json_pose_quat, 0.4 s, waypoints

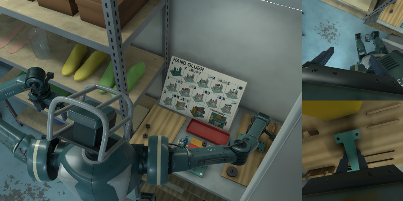R 357 -687 24, 0 0 -100, -91 40 0, 27. L 229 221 432, 0 0 -100, -34 -94 0, 110. Base. Camera -475 -231 1421, 62 4 -79, 4 -100 -2
{"right": {"position": [0.357, -0.687, 0.024], "rotation": [0.000, 0.546, -0.838, 0.002], "gripper": 0.027}, "left": {"position": [0.229, 0.221, 0.432], "rotation": [0.000, -0.985, 0.173, 0.001], "gripper": 0.110}, "base": [0.000, 0.000, 0.000]}

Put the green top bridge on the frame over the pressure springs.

{"right": {"position": [0.356, -0.687, 0.079], "gripper": 0.001}}
